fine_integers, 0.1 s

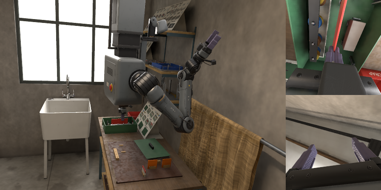R 395 -308 962, 26 -46 85, 53 80 27, 94. L 248 718 104, 1 0 -100, 8 100 0, 3. Base. Camera -411 -1240 914, 39 89 -25, 92 -38 8
39451,-30763,96230,4002,3913,-5040,9400,24805,71840,10419,1293,31328,-74,305,0,0,0

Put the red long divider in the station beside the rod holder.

39473,-30764,96261,4003,3912,-5041,9400,24805,71840,9819,1288,31326,-73,0,-14,2,0
